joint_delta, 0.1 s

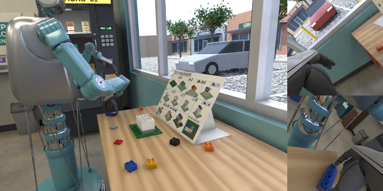R joints 30 24 -49 92 69 -84 -82, 326 -81 23, 0 -1 -100, -57 82 0, 53, tips 15 0 125, 15 93 125, 7 44 75. L joints 18 -7 -27 137 -19 -115 14, 396 104 242, 0 0 -100, -100 0 0, 96, tips 15 12 123, 21 -106 124, 4 -106 125. Torso joints 318. Base. Camera 24 -1159 385, 44 87 -24, 88 -47 -7

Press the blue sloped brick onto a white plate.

R498500501500500503499499t500500499i500500500m500500500 B500500500
